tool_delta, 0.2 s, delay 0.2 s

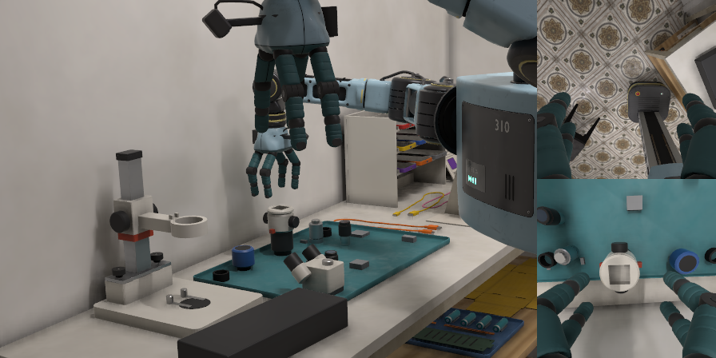R -6 408 1867, -1 100 0, -63 0 -78, 76, tips 18 -46 131, 19 46 131, -19 46 131, -19 -46 131. L 22 137 914, 0 100 0, -28 0 96, 112, tips 19 66 131, 19 -66 131, -19 -66 131, -19 66 131. Base. Camera 567, -1 20 98, 100 5 0

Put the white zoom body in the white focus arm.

R502490513500500500499i500500500m500499500r500501500 L500500500500500500500 B500500500
